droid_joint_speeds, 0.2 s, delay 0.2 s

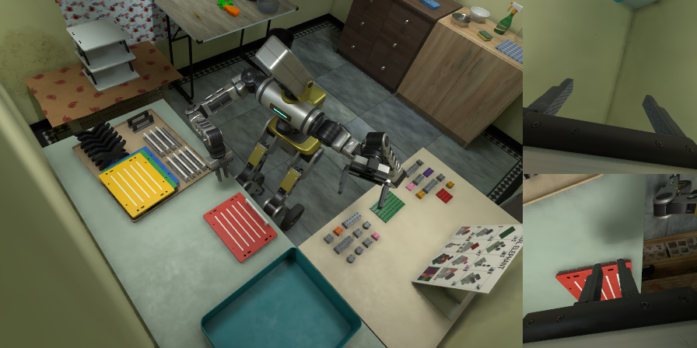R joints 63 22 -54 103 73 -100 -13, 430 -22 90, 4 31 -95, -99 13 0, 24. L joints 145 92 -87 116 -117 80 -146, 392 490 482, 93 34 -17, -34 94 0, 110. Torso joints 305. Base. Camera 1027 524 1268, -50 -30 -81, -65 75 12

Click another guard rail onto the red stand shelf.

[0.07, 0.62, -0.01, 0.12, 0.24, -0.07, -0.39, 0.78, 0.00, -0.02, 0.01, -0.02, 0.00, 0.01, 0.00, 0.00, -0.006, 0.000, 0.000, 0.00]
